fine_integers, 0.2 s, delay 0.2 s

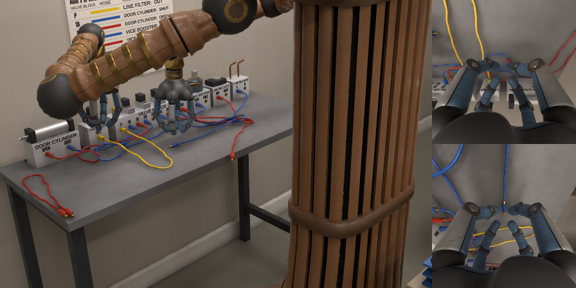R 586 56 71, 0 7 -100, -69 73 5, 33, tips 0 -27 179, 26 0 178, 0 26 179, -26 0 179. L 649 306 148, 5 0 -100, -71 70 -3, 33, tips 0 26 179, 26 0 179, 0 -27 179, -27 0 179. Base. Camera -836 1109 766, 69 -60 -40, -67 -74 -4
58632,5576,7098,-11500,28917,1035,3323,0,-2669,17928,2619,-27,17841,-2,2615,17870,-2617,18,17891,64940,30630,14826,-11953,28579,-270,3304,0,2586,17908,2643,4,17898,0,-2679,17891,-2670,3,17892,0,0,0

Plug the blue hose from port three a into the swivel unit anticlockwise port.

58554,4093,2307,-12004,29021,90,3321,0,-2679,17929,2716,18,17891,8,2611,17901,-2617,38,17892,64950,30633,14816,-11953,28577,-272,3315,0,2536,17915,2631,4,17901,-19,-2675,17877,-2705,22,17899,1,0,1
